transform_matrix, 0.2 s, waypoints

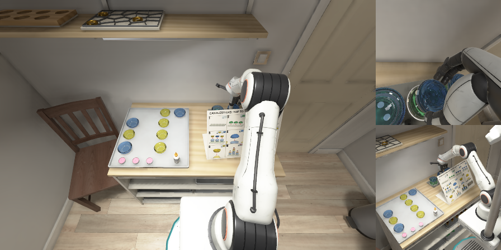R 791 -170 91, 1 -1 -100, 75 -66 1, 75, tips 17 17 176, 34 113 178, 9 113 178, -15 61 79, -31 60 72. Base. Head 0 50. Camera 19 156 828, 64 0 -77, 0 -100 0
matrix: 0.663 0.749 0.007 0.791 0.749 -0.663 -0.006 -0.170 0.000 0.009 -1.000 0.091; gripper: 0.075; thumb: 0.017 0.017 0.176; index: 0.034 0.113 0.178; middle: 0.009 0.113 0.178; ring: -0.015 0.061 0.079; little: -0.031 0.060 0.072
base: 0.000 0.000 0.000
head: -0.001 0.881

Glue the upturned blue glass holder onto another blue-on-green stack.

matrix: 0.664 0.748 0.005 0.791 0.748 -0.664 -0.005 -0.170 0.000 0.007 -1.000 0.091; gripper: 0.060; thumb: 0.020 0.030 0.175; index: 0.033 0.107 0.178; middle: 0.009 0.107 0.177; ring: -0.015 0.062 0.079
